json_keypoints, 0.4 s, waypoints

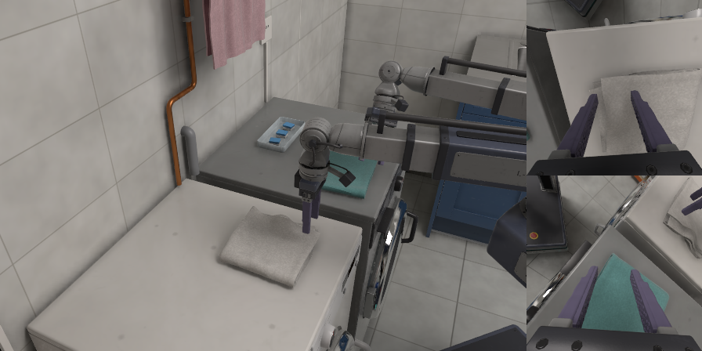R 495 325 955, -37 37 -85, 23 93 30, 49. L 346 578 920, 0 0 -100, -71 70 0, 50. Camera -420 965 1633, 78 -27 -56, -34 -94 -1
{"right": {"points": [539.7, 281.1, 1057.5, 487.2, 293.1, 944.9, 502.8, 357.0, 965.6]}, "left": {"points": [345.8, 578.1, 1039.8, 321.2, 602.3, 919.6, 371.0, 553.5, 919.9]}}

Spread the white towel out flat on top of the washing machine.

{"right": {"points": [540.1, 281.1, 1018.1, 487.6, 293.1, 905.4, 503.2, 357.1, 926.1]}, "left": {"points": [350.5, 578.7, 1000.1, 326.0, 603.0, 880.0, 375.8, 554.1, 880.2]}}
